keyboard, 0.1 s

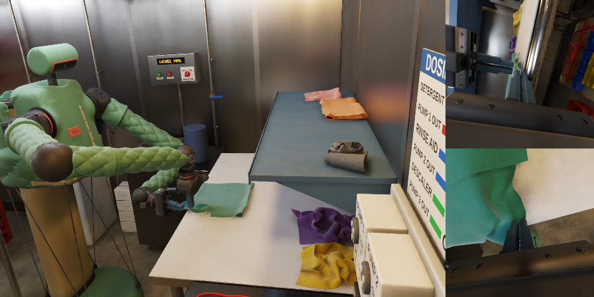R -187 716 1322, 1 100 0, -28 0 -96, 4. L -231 739 1341, 88 5 -48, -4 100 3, 2. Base. Camera 1646, -3 34 94, 100 8 0

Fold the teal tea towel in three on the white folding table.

R> a1 f1 z3 L> x2
